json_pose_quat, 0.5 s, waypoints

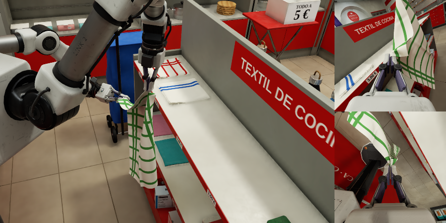R 395 -347 1160, -3 7 -100, 12 -99 -8, 2. L 545 -154 961, -11 -99 10, -86 4 -51, 2. Camera -372 -755 1686, 74 33 -59, 43 -90 3
{"right": {"position": [0.395, -0.347, 1.160], "rotation": [0.037, -0.997, -0.063, 0.013], "gripper": 0.002}, "left": {"position": [0.545, -0.154, 0.961], "rotation": [0.402, 0.298, -0.600, 0.625], "gripper": 0.002}}

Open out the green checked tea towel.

{"right": {"position": [0.374, -0.395, 1.079], "rotation": [0.058, -0.986, -0.155, 0.035], "gripper": 0.001}, "left": {"position": [0.553, -0.166, 0.965], "rotation": [0.479, 0.415, -0.575, 0.518], "gripper": 0.000}}
